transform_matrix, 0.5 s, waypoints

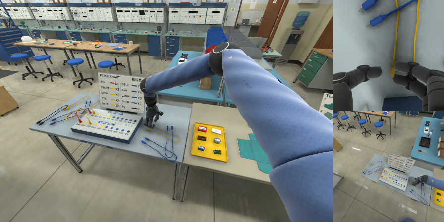R 905 22 30, 13 -3 -99, -81 58 -12, 24, tips 0 -25 159, 15 21 160, -15 21 160. Base. Head -5 38. Camera 145 -10 750, 78 -7 -62, -9 -100 0
matrix: -0.576 -0.807 0.131 0.905 -0.815 0.578 -0.027 0.022 -0.054 -0.122 -0.991 0.030; gripper: 0.024; thumb: 0.000 -0.025 0.159; index: 0.015 0.021 0.160; middle: -0.015 0.021 0.160
base: 0.000 0.000 0.000
head: -0.088 0.665

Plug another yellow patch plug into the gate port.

matrix: -0.571 -0.814 0.102 0.904 -0.817 0.576 0.027 0.023 -0.081 -0.068 -0.994 0.025; gripper: 0.021; thumb: 0.000 -0.022 0.158
